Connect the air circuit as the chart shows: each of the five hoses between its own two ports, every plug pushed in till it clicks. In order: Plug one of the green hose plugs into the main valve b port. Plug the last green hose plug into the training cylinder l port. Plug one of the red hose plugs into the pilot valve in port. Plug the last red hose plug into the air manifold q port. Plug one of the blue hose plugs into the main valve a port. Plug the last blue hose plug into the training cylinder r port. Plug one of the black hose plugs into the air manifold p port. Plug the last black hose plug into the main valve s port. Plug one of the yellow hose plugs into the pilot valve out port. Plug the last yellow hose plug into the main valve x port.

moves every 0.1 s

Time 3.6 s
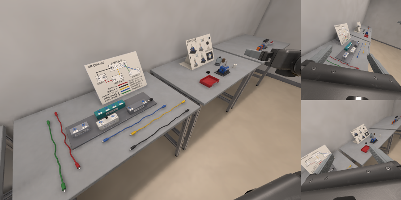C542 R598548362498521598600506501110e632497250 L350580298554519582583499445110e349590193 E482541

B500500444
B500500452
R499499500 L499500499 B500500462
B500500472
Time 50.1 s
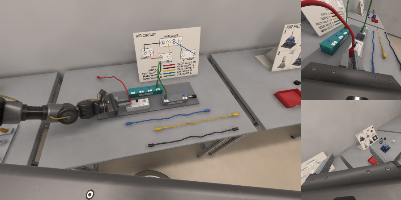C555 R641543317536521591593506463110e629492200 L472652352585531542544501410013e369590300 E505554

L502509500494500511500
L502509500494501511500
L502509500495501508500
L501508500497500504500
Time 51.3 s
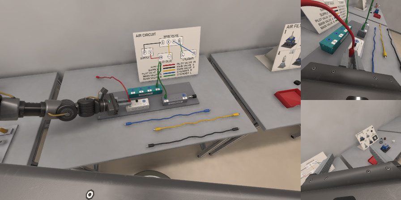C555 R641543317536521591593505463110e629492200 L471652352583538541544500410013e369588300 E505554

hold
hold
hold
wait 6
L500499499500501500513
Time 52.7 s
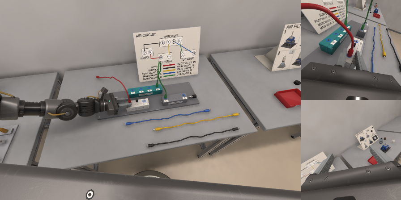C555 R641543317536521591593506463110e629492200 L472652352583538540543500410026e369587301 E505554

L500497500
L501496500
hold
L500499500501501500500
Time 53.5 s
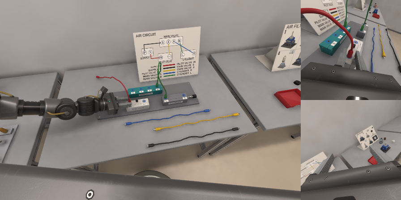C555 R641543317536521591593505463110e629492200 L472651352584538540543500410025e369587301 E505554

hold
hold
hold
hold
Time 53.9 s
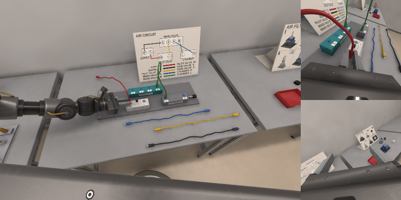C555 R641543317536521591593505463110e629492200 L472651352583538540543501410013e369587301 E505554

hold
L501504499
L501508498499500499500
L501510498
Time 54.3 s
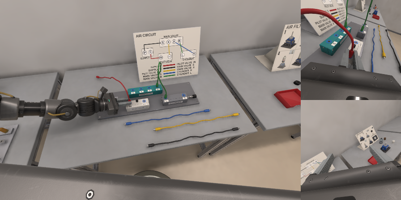C555 R641543317536521591593506463110e629492200 L472651353584536540543500410013e369587301 E505554

hold
L501508498
L501505498
L501504498
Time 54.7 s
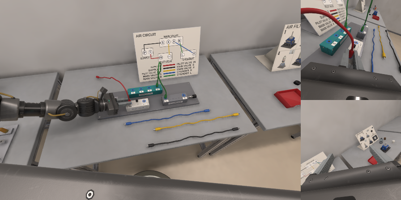C555 R641543317536521591593506463110e629492200 L472651352584536540543500410013e369588300 E505554

hold
hold
hold
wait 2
L501501498e502495504
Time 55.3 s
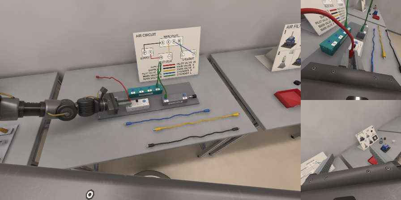C555 R641543317536521591593505463110e629492200 L472651352584536540543500410013e369588300 E505554

L501499498e501494504
L501498498e500496502
hold
hold
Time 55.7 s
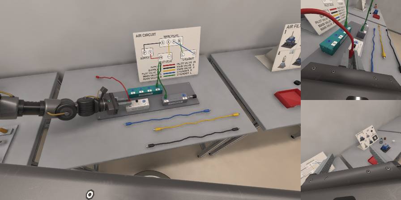C555 R641543317536521591593505463110e629492200 L472651352583538540543500410013e369586300 E505554

hold
hold
hold
L501499499500500500512
L501500499500500500521
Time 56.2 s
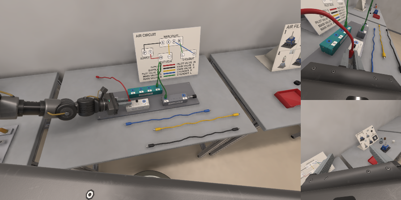C555 R641543317536521591593505463110e629492200 L472651352583538540543500410013e369586301 E505554

hold
hold
hold
L498499500
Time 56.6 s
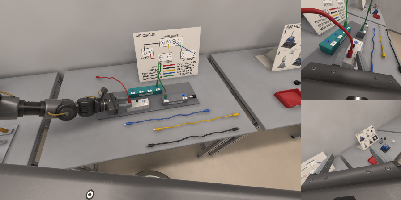C555 R641543317536521591593506463110e629492200 L472651352583538540543500410034e369587301 E505554

L492492496
L485483493
L479470490
L479460489500501500500
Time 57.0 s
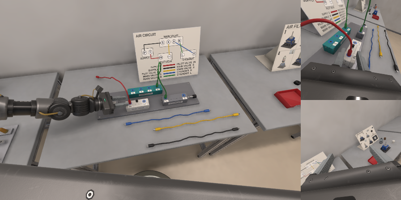C555 R641543317536521591593506463110e629492200 L468647350583538540543500410034e363582297 E505554

L488459488499504503500
L500464488499508508500
L512470487500514516500
L518473486501519524500e514455529
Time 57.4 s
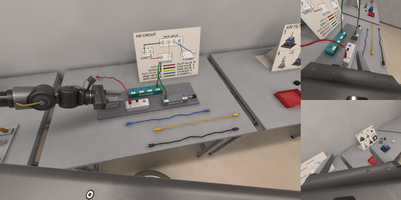C555 R641543317536521591593505463110e629492200 L465630345582547532534504406034e359569295 E505554

L512471488504521531500e523444537
L500467492506520535500e528434535
L486467499509518536500e532433529
L475470506512516537500e532434522
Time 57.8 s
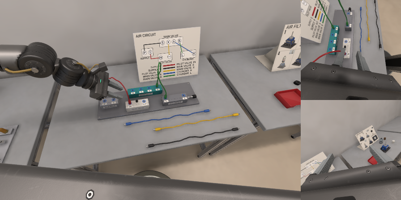C555 R641543317536521591593505462110e629492200 L467619341565574518507518402034e368546307 E505554

L466477513514514536500e534442517
L462485519515512535500e534451514
L463495522514509532500
L466502522513507527500
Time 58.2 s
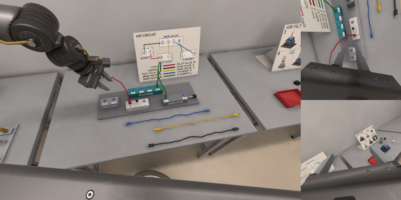C555 R641543317536521591593506462110e629492200 L452611347524593527474533409034e379527313 E505554

L472507518512505522500
L478509514510503517500
L487507508506502510500
hold
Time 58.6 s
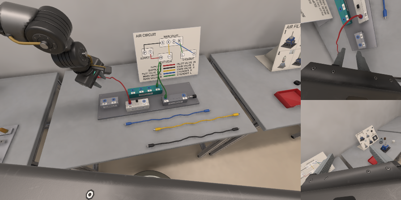C555 R641543317536521591593506463110e629492200 L443614353504592539462537415034e386524316 E505554

hold
hold
B501500500
B508500500
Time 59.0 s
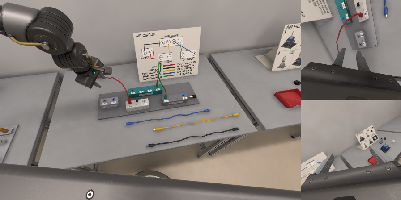C555 R641543317536521591593506463110e629492200 L443614353504592539461537416034e386524317 E505554

B521500500
B536500500
B547500500
B555500501
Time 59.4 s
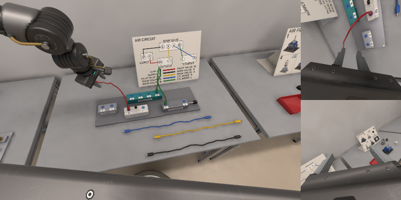C555 R641543317536521591593506463110e629492201 L443614354504592539461538416034e386524318 E505554

B558500501
B554500500
B548500500
L500498497 B538500500
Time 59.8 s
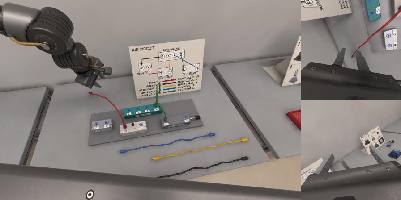C556 R641543317536521591593505463110e629492199 L443614353504592539461537416034e386524316 E505554

B524500500
hold
hold
hold
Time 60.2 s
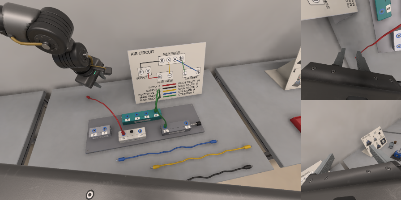C556 R641543317536521591593505463110e629492199 L443614353504592539461537416034e386524316 E505554

hold
hold
hold
hold
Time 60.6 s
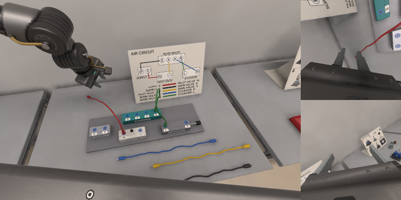C555 R641543316536521591593505463110e629492199 L443614353504592539461537416034e386524316 E505554

hold
L499499499
L498502509500501501500
L496505521499501503500
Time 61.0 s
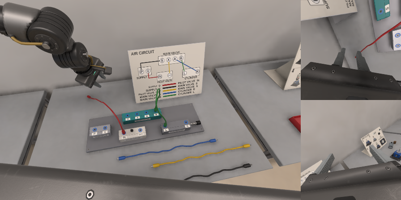C555 R641543317536521591593506463110e629492201 L443614355503592539461537416034e386525317 E505554

L489506533499501505500
L481506538498501507500
L470510535495501509500
L461516529493501510500
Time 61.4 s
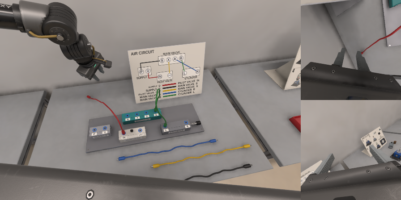C555 R641543317536521591593506463110e629492200 L436617368495594535456530415034e389528319 E505554

L454527519492501511500
L452537509491501510500e502517506
L456543499491500509500e501520506
L463542494492500508500e496531505
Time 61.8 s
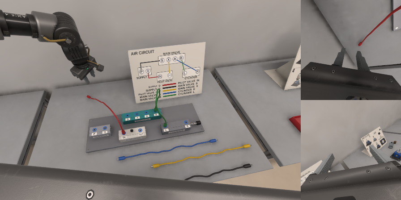C555 R641543317536521591593506463110e629492200 L419628373484596525453515413034e390534322 E505554

L471538492494500506500
L476534491494500504500
L483527493496500503500
L488521494497500503500
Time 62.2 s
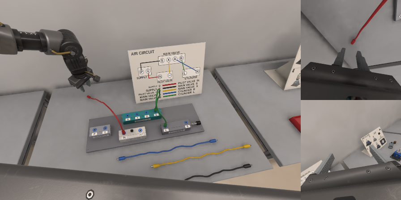C555 R641543317536521591593505463110e629492200 L408643370477596516452503412034e388545323 E505554

L494511496
L498504498
hold
hold
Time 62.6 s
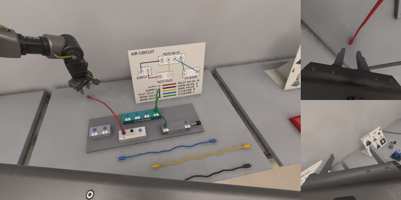C555 R641543317536521591593506463110e629492200 L406648369475596514452500412034e388547323 E505554

hold
L499512501
L498525502
L496535502
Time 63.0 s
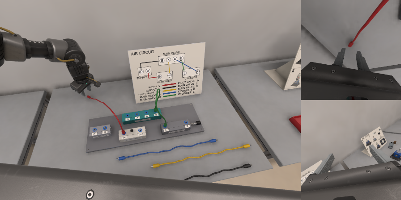C555 R641543317536521591593506463110e629492200 L405654369475596514452500412034e389550324 E505554

L496535503
L497530502
L498521501
L499511500
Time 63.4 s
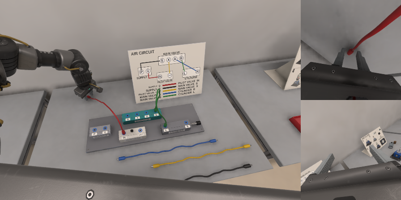C555 R641543317536521591593505463110e629492200 L404665370475596514452500412034e391558325 E505554

hold
L500500500
L500500500500500500465
hold
hold
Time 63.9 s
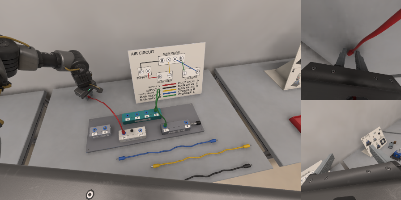C555 R641543317536521591593505463110e629492200 L404665370475596514452500412028e391559325 E505554

hold
hold
hold
hold
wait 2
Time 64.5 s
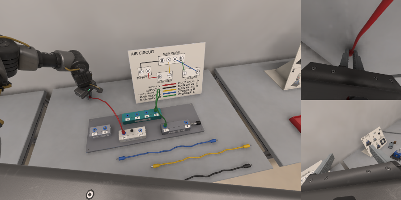C555 R641543317536521591593506463110e629492200 L404665370475596514452500412013e391559325 E505554

L502490495
L504480490500500499500
L508469484500499497500
L510463478499498494500
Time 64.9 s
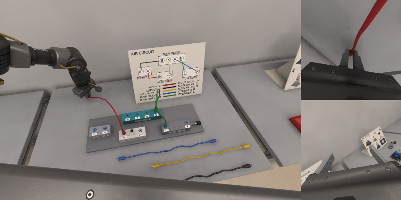C555 R641543317536521591593505463110e629492200 L406659366476596514452501412013e388554323 E505554

L512459474498495485500
L513458471496492476500
L514461467495490470500
L516464465493490467500
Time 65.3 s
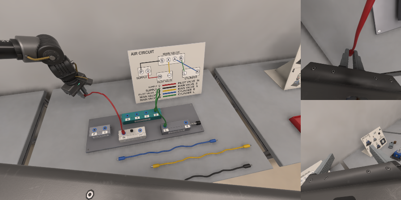C555 R641543317536521591593506463110e629492200 L411643355502600510462510408013e370546310 E505554

L519469462492490466500e452503447
L521475459490490466500e458508448
L523485456488490466500
L523493454487491467500
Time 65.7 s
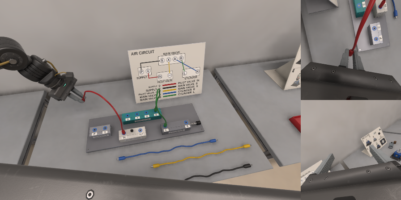C555 R641543317536521591593506463110e629492200 L419633339545589501481511402013e354549290 E505554

L522501455488493470500
L520507457489494474500
L517512463492496482500
L514517470495498490500
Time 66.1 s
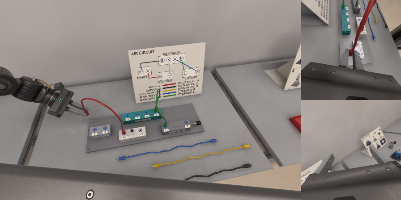C555 R641543317536521591593505463110e629492200 L427634324571570495491502400013e348557277 E505554

L510518479498499495500
L506517487
L503511493
hold
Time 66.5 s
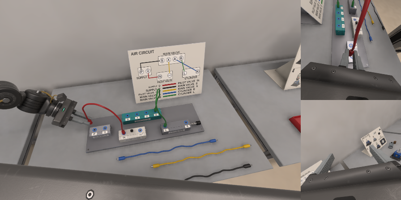C555 R641543317536521591593506463110e629492200 L430641316576565494492500400013e347560275 E505554

hold
hold
hold
L515503498500500499500
L530507496500499498500
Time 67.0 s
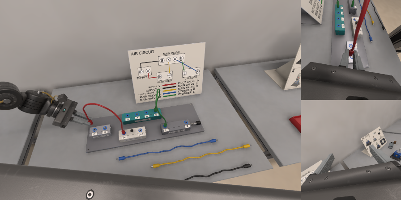C555 R641543317536521591593506463110e629492200 L432642316576565494492500400013e347561276 E505554

L536510495
L531510496e511507522
L518510498
L507509499
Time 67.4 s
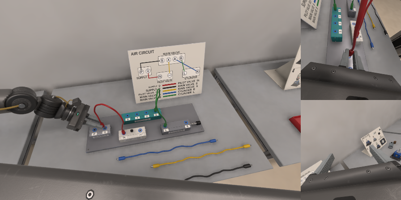C555 R641543317536521591593506463110e629492200 L444646314577564494493500400013e351564284 E505554

L500509500
L499508499
L500509500
L500509500
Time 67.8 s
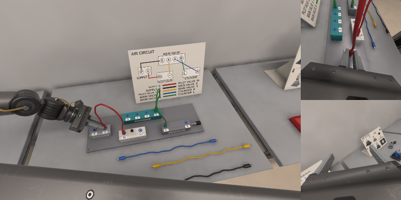C555 R641543317536521591593505463110e629492200 L444649314577563495493500400013e352565285 E505554

L500511499
L500513499
L500515499
L499517499
